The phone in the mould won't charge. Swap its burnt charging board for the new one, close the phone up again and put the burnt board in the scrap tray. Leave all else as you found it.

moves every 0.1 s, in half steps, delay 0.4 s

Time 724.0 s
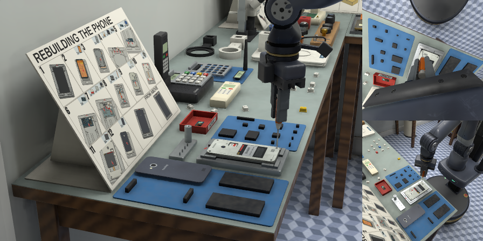C524 R550618511500600500539500408013e616513487

R502500500500390500500
R502500500500388500500
R502498502500390500500
R500498502500388500500
R500500500500390500500
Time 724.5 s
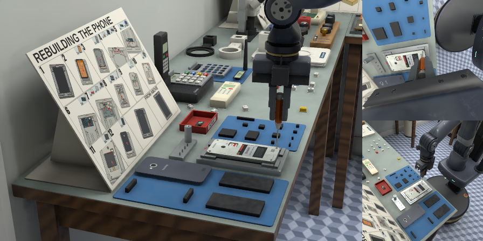C524 R550618512500600500599500487013e616513487

R500500500500388500500
R502500500500388500500
R502500500500388500500
R500500502500388500500
R500498502500388500500
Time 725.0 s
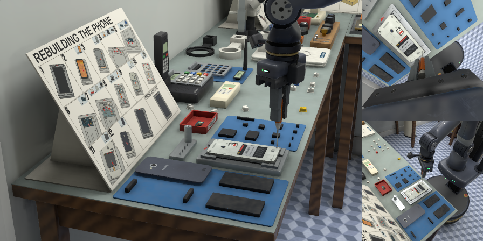C524 R550618512500600500561500579013e616513487

R500498502500390500500
R502498500500388502500
R502500500500390502500
R500500500500388500500
R500500502500388500500
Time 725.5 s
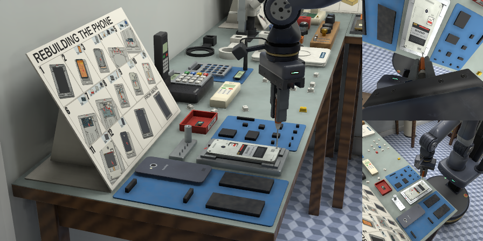C524 R550618512500600500462500593013e616513487

R502498502500388500500
R502498500500388500500
R500500498500390500500
R500500500500390502500
R502500500500396502500
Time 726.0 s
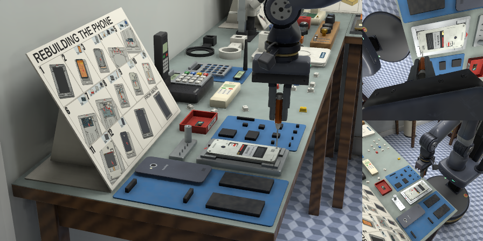C524 R550618512500600500401500513013e616513487

R502504500500434500500
R500510500500484500500
R500508500500544500500
R500504500500588500500
R500506500500608500500
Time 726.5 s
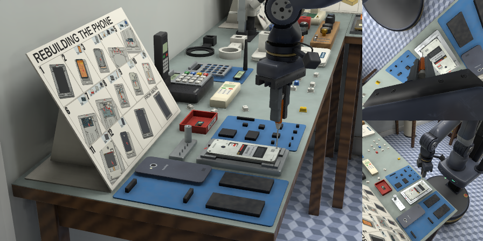C524 R550618512500600500437500422013e616513487

R500506502500614500500
R502504502500614500500
R502504502500614500500
R502506500500614500500
R502506500500614500500
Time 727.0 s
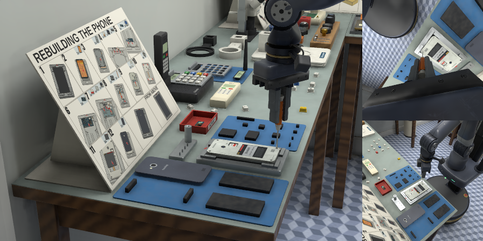C524 R550619512500600500410500456013e616513487

R502506500500614500500
R502506500498612498500
R502506500498614498500
R502506500498616500500
R502506500500614500500
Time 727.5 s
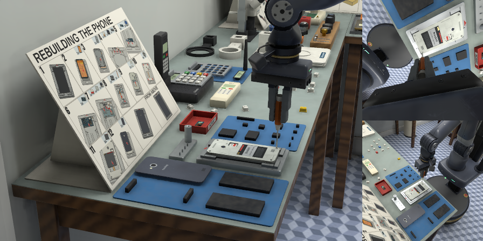C524 R550619512499600500417499556013e616513487

R502506500498612498500
R502506500498614500500
R502506500498614500500
R502506500498614500500
R502506500498614500500
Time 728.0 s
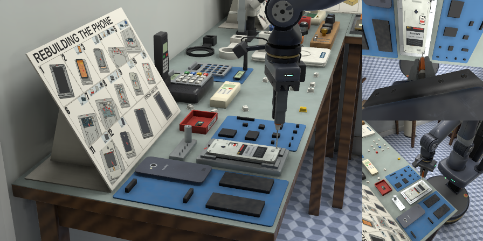C524 R550619512499600501506499600013e616513487

R502506500498614500500
R502506500498614500500
R502506500498614500500
R500506500500612500500
R500506500500614500500
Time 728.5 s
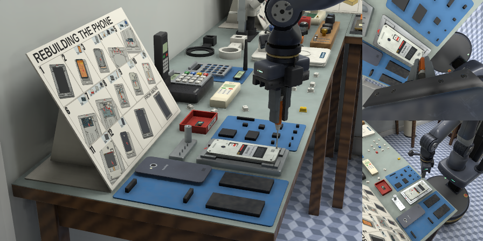C524 R550619512500600501590500544013e616513487

R500504500498612500500
R502504500498614500500
R500504500500614500500
R500504500500614500500
R500504500500606500500
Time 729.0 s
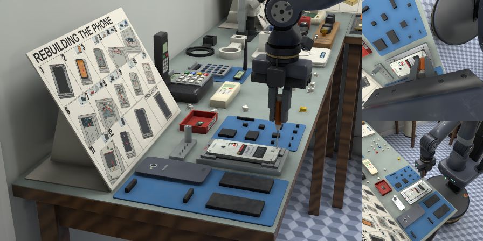C524 R550619512500600501583500445013e616513487

R500504502500568502500
R500504502500526502500
hold
hold
R500500500
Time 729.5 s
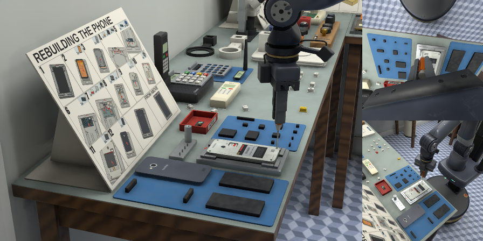C524 R550619512500600500496500400013e616513487

R500494500500494500500
R500494500500454500500
R500496500500412500500
R502498500500394500500
R502498500500390500500
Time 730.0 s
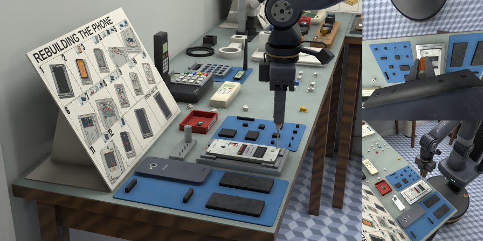C524 R550619512500600500485500401013e616513487

R502498502500390500500
R500500502500388500500
R500500500500390500500
R500500500500390500500
R502498500500390500500
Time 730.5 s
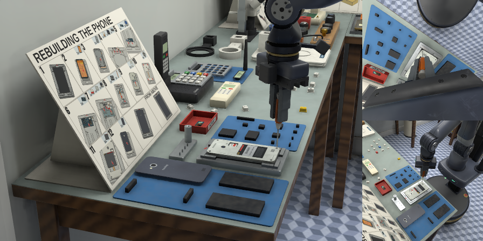C524 R550618511500600500557500418013e616513487

R502500502500390500500
R500500502500388500500
R500500500500390500500
R502498500500388500500
R502498500500390500500
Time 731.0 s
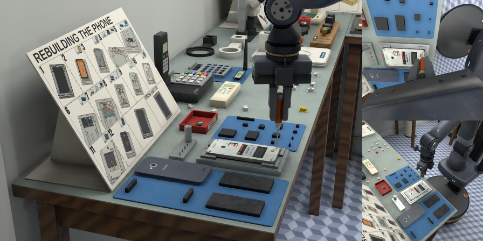C524 R550618511500600500600500508013e616513487

R500500502500390500500
R500500500500388500500
R500500500500388500500
R500500502500390500500
R502500502500388500500
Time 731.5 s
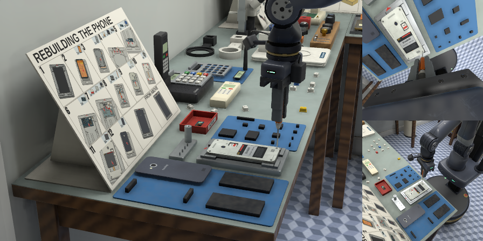C524 R550618511500600500543500590013e616513487

R502500500500390500500
R502500500502388500500
R500500502500390502500
R500498500500390500500
R500498500500388500500
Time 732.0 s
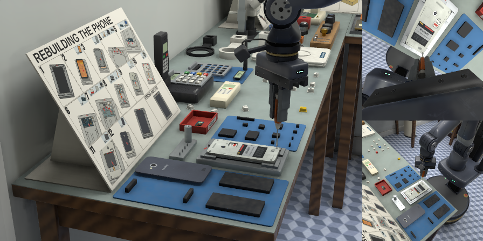C524 R550618512500600500444500583013e616513487

R502500500500388500500
R502500502500388500500
R502498500500388500500
R500498500500398500500
R500504502500436502500
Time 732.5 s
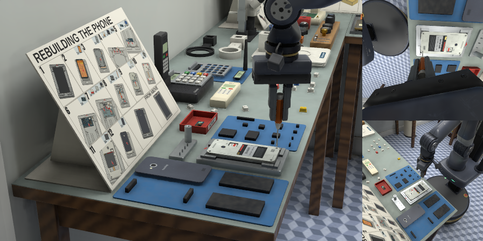C524 R550618512500600500400500492013e616513487

R500510502500484502500
R502508500500542500500
R502504500500588500500
R502504500498608500500
R500504500498612500500
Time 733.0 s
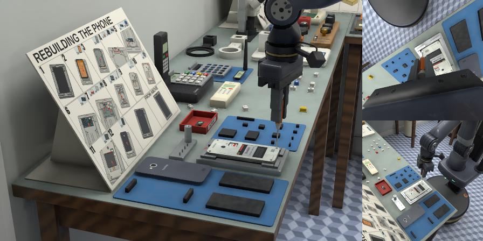C524 R550618512500600500444500417013e616513487

R500504500498614500500
R500504500500614500500
R500504500500614500500
R500504500500612500500
R500504500500614500500
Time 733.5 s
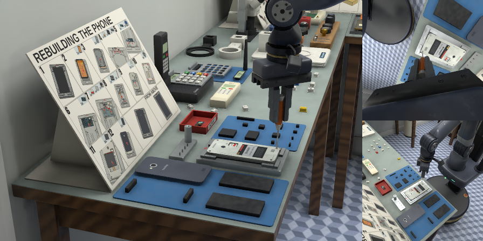C524 R550619512499600500403500475013e616513487

R500504500500614500500
R500504502500614502500
R500504502500614502500
R500504502500614500500
R500504500500614500500
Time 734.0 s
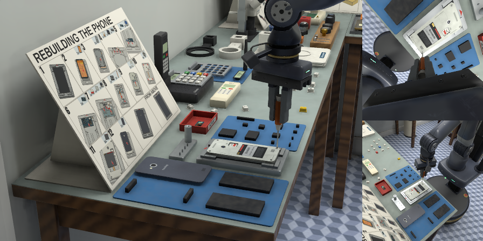C524 R550619512500600500430500572013e616513487

R500504500500612500500
R500504502500614500500
R502504502500612500500
R502504502500612502500
R502504502500614500500
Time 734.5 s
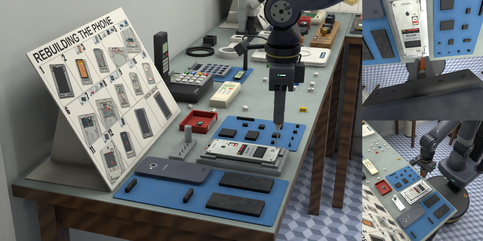C524 R550619511500600500527500596013e616513487

R500504500500614500500
R500504500500614500500
R502504500500612500500
R502504502500614500500
R502504502500612500500
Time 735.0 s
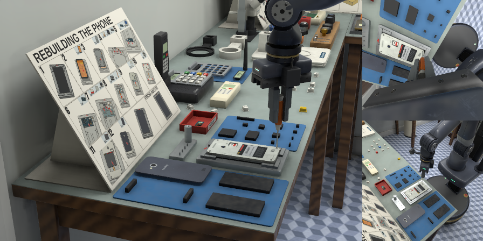C524 R550619511500600500597501525013e616513487

R502504502500614500500
R502504502500614500500
R502506500500614498500
R502506500500606498500
R502506500500566500500
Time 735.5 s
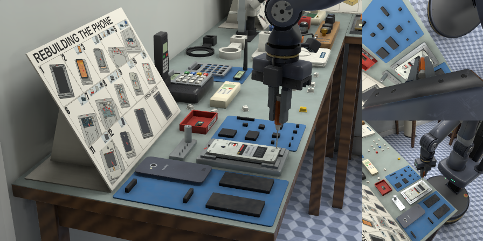C524 R550619512499600500570500429013e616513487

R502506500500526500500
hold
hold
R502500502
R502496502500494500500
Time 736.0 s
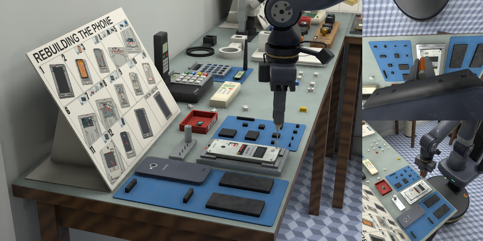C524 R550619512499600500487500401013e616513487

R502494500500454500500
R502496500500412500500
R500498500500394500500
R500500500500390500500
R500500500500390500500
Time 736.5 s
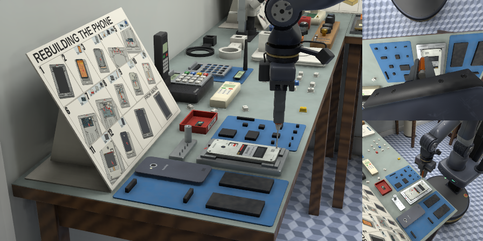C524 R550619512500600500487500401013e616513487

R502498500500390500500
R502498500500388500500
R502498500500388500500
R500500500500390500500
R500498500500388500500
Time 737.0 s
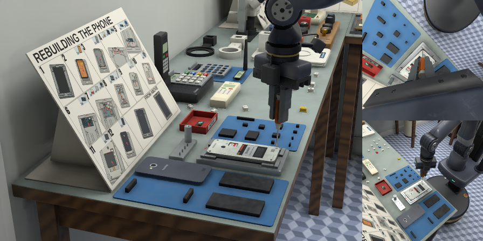C524 R550618512500600500572500431013e616513487

R500498500500390500500
R500500500500388500500
R500500502502388500500
R500500502502388500500
R502500500500388500500
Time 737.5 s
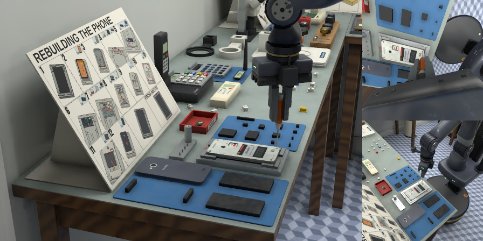C524 R550618511500600500596500528013e616513487

R502500500500390500500
R500500502500390500500
R500500502500388500500
R500498502500388500500
R502498500500388500500
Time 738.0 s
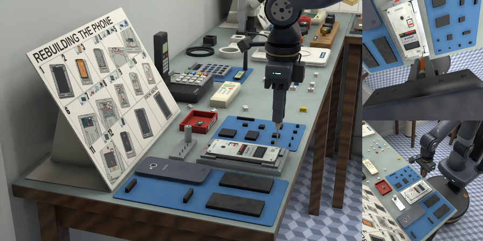C524 R550618511500600500523500597013e616513487

R502500500500388500500
R502500500502388500500
R502500500502390500500
R500500500500390500500
R500500500498390500500
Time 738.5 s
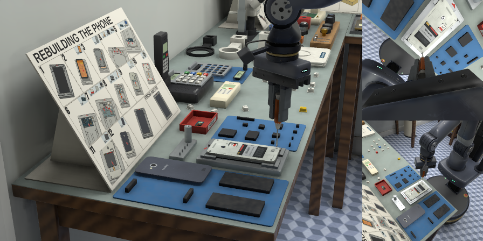C524 R550618512500600500428500569013e616513487

R500498502500390500500
R500498502500388500500
R500500500500396500500
R502506500500436500500
R502510502500486502500
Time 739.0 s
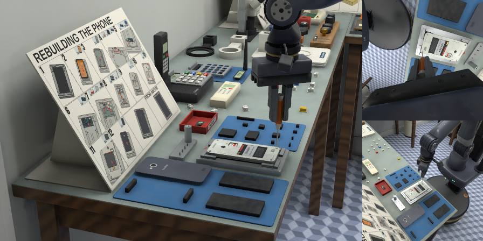C524 R550618512500600500404500472013e616513487

R500506502500542502500
R500504502500588500500
R500504500500610500500
R500504500500614500500
R500504500500614500500
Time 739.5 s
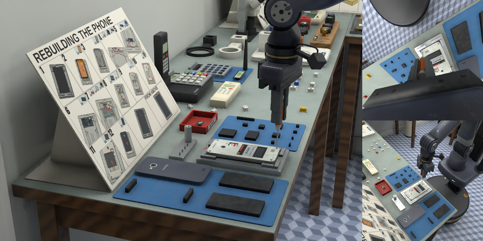C524 R550619512500600500444500417013e616513487

R502504502500614500500
R502504502500612500500
R502504502500612500500
R502504500500612500500
R502504500500614500500
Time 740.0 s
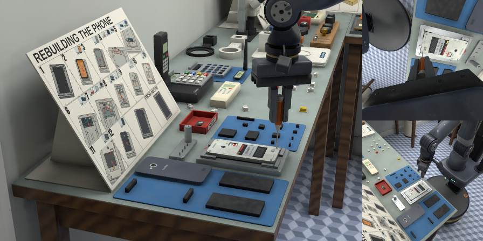C524 R550619512500600500400500497013e616513487

R500504500500616500500
R500506500498614500500
R500506500498614500500
R502506500498614500500
R502506500500614500500
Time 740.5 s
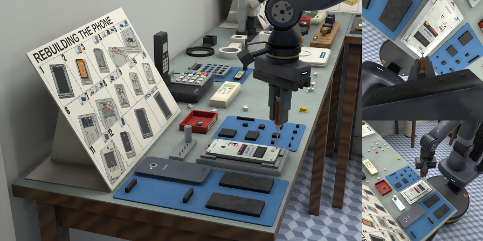C524 R550619512499600501446499584013e616513487

R500506500500612500500
R500506500498614500500
R500504500498614500500
R502504500500612500500
R502504500500612500500
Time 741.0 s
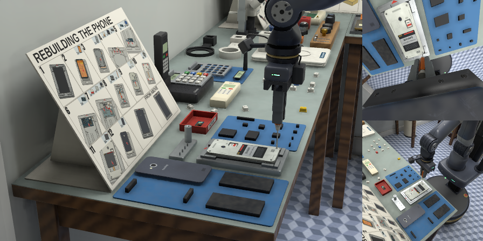C524 R550619512500600501546500589013e616513487

R502504500500614502500
R500504500498616500500
R500504500498614500500
R502506500500614500500
R502506500500614502500
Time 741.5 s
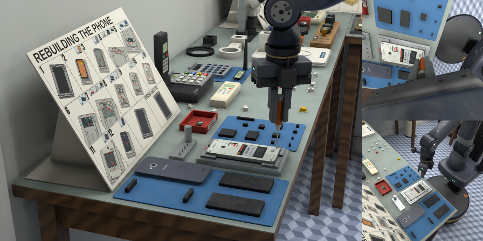C524 R550619511500600501600500505013e616513487

R502504500500614500500
R502504500498612500500
R502504500500606500500
R502504500500568500500
hold
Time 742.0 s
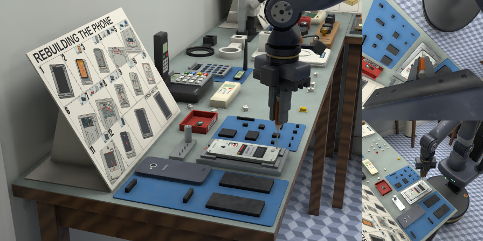C524 R550619512500600500553500415013e616513487

hold
hold
R502498500
R502494500500494500500
R502494500500456500500
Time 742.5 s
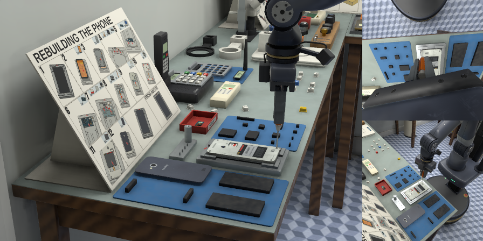C524 R550619512500600500486500401013e616513487

R500496500500414500500
R500498502500394500500
R500498502500390500500
R500500500500388500500
R500500500500390500500
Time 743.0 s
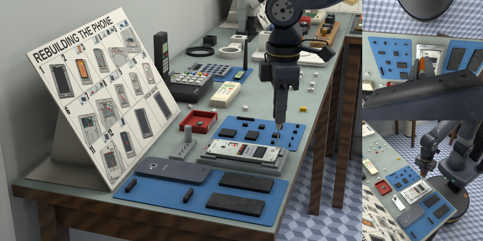C524 R550618511500600500509500400013e617513487

R500500500500388500500
R500498502500390500500
R500498502500390500500
R502500502500388500500
R502500500500388500500
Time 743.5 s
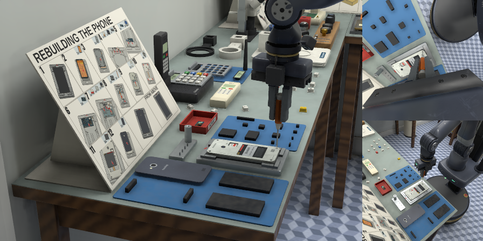C524 R550618511500600500590500457013e616513487

R502500500500390500500
R500500500500390500500
R500500502502388500500
R500500500502388500500
R502500500500388500500
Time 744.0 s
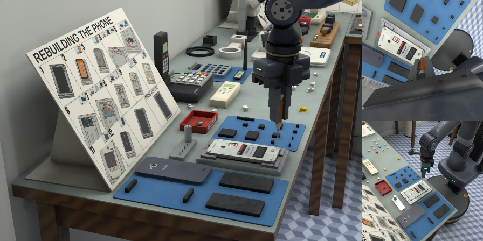C524 R550618511500600500582500557013e616513487

R502498500500388500500
R502498502500390500500
R500498502500388500500
R500500502500388500500
R500500500500388500500
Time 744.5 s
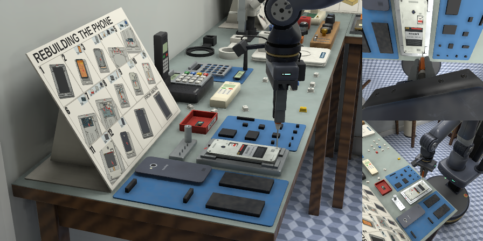C524 R550618512500600500492500600013e616513487

R502500500500390500500
R502498500500390500500
R500498500500388500500
R500500500500388500500
R500500500500388500500
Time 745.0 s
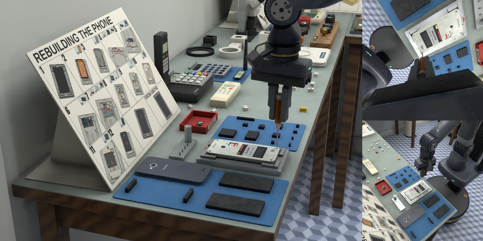C524 R550618512500600500410500543013e616513487

R502500500500390502500
R500500502500396502500
R500506502500434500500
R500510500500484500500
R502506500500544500500
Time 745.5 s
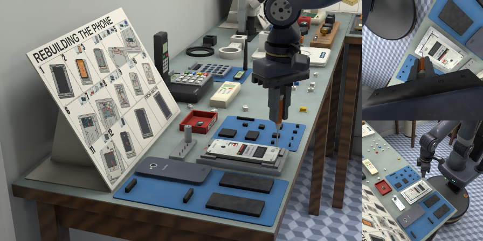C524 R550618512500600500417500444013e616513487

R502504500500588500500
R500506500498608500500
R500504500498612500500
R500504500500614500500
R500504498500614500500
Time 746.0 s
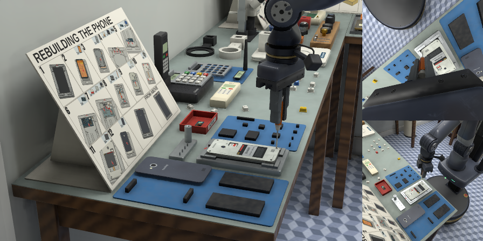C524 R550619512500600500427500431013e616513487

R500504500500612500500
R500504500498612502500
R500504500498614502500
R500504500500616500500
R500504500500614500500
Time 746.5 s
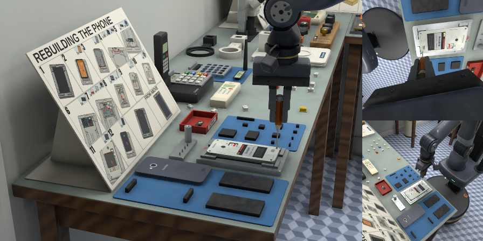C524 R550619512500600500404500527013e615513487

R500504500500614502500
R502504500500614502500
R500504500498614500500
R500504500498614500500
R500504500500614500500
